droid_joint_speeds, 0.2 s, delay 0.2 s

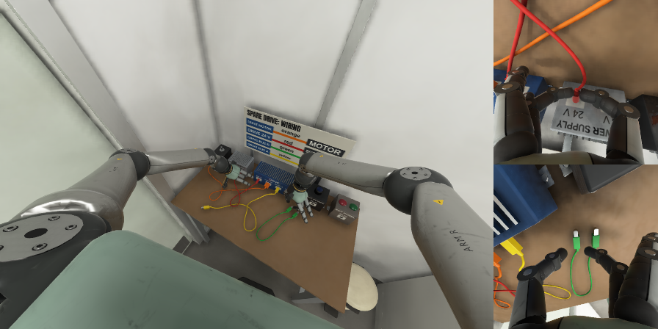R joints 79 4 -121 60 -57 7 -88, 567 -47 64, -3 2 -100, -52 -86 0, 26, tips 0 -23 145, 23 100 132, 0 21 147, -23 103 129. L joints 55 44 -88 72 -29 -13 6, 651 272 39, 45 -21 -87, 19 97 -14, 6, tips 0 14 128, 23 -77 145, 0 -10 132, -23 -77 145. Torso joints 912. Base. Camera 130 29 815, 61 23 -76, 35 -94 0

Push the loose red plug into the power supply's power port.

[0.00, -0.01, 0.00, -0.02, 0.00, 0.01, -0.01, 0.79, 0.000, 0.000, 0.000, 0.000, 0.000, 0.000, 0.000, 0.000, 0.000, 0.000, 0.000, 0.000, 0.02, -0.07, 0.01, -0.12, -0.03, 0.04, -0.02, 1.00, 0.000, -0.013, -0.004, 0.000, 0.000, 0.000, 0.000, 0.030, -0.021, 0.000, 0.000, 0.000, 0.000, 0.000, 0.000, 0.00]
